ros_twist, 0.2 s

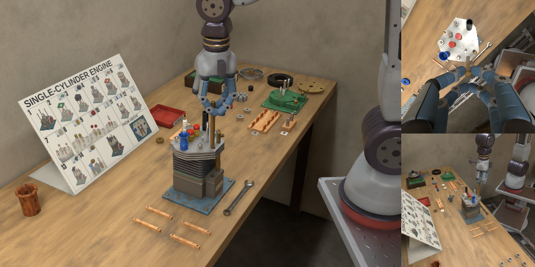R 671 -130 300, 0 -1 -100, -98 -20 0, 6, tips 18 -11 146, 18 11 147, -18 6 145, -18 -5 145. Base. Camera 755 753 761, -5 -85 -52, -100 6 0

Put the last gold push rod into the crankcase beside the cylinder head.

twist: {linear: {x: 0.000, y: 0.001, z: -0.032}, angular: {x: 0.00, y: 0.00, z: 0.00}}
gripper: {position: 0.000}
thumb: {thumb_x: 0.000, thumb_y: 0.000, thumb_z: 0.000}
index: {index_x: 0.000, index_y: 0.000, index_z: 0.000}
middle: {middle_x: 0.000, middle_y: 0.000, middle_z: 0.000}
ring: {ring_x: 0.000, ring_y: 0.000, ring_z: 0.000}
cmd_vel: {linear: {x: 0.000, y: 0.000}, angular: {z: 0.00}}
